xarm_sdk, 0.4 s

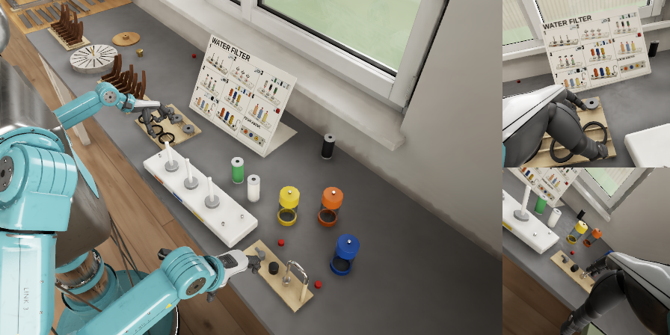R 273 -435 155, 0 0 -100, 100 0 0, 96, tips 15 -12 123, 21 106 124, 4 106 125. L 464 228 69, 12 -48 -87, -97 -25 0, 52, tips 16 -1 125, 16 -92 125, 6 -44 74. Base. Camera 60 -762 948, 44 53 -73, 77 -64 0
right.set_servo_cartesian([272.7, -435.2, 154.9, 180.0, 0.0, 90.0])
right.set_gripper_position(850)
right.move_thumb(15.0, -11.9, 123.1)
right.move_index(21.2, 105.6, 124.3)
right.move_middle(4.0, 106.2, 125.3)
left.set_servo_cartesian([464.3, 227.9, 68.6, 179.9, -29.8, -75.3])
left.set_gripper_position(462)
left.move_thumb(15.5, -0.8, 124.5)
left.move_index(15.7, -92.1, 125.0)
left.move_middle(6.1, -43.9, 74.4)
base.move(0.0, 0.0, 0.0)

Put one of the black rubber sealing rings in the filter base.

left.set_servo_cartesian([465.9, 228.1, 60.3, 180.2, -30.2, -74.9])
left.set_gripper_position(465)
left.move_thumb(15.4, -0.4, 124.4)
left.move_middle(6.1, -44.0, 74.4)
base.move(0.2, 0.1, 0.0)
